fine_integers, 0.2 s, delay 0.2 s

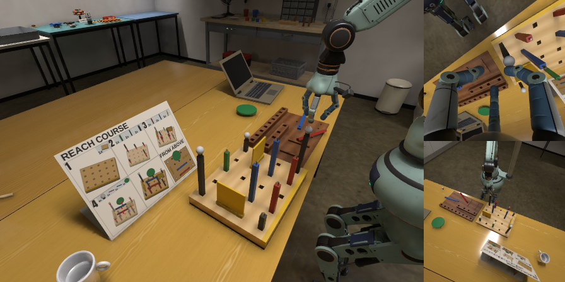R 288 93 990, 1 0 -100, 88 48 1, 41, tips 0 -29 147, 25 14 147, -25 14 146. Base. Camera 182 848 1373, 47 -67 -58, -82 -57 -1
28803,9267,98954,16037,26946,82,4141,0,-2910,14667,2472,1430,14666,-2476,1403,14647,0,0,0

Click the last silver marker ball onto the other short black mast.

29072,-521,97871,15896,26971,39,4176,0,-2965,14656,2522,1466,14634,-2524,1348,14651,4,8,0
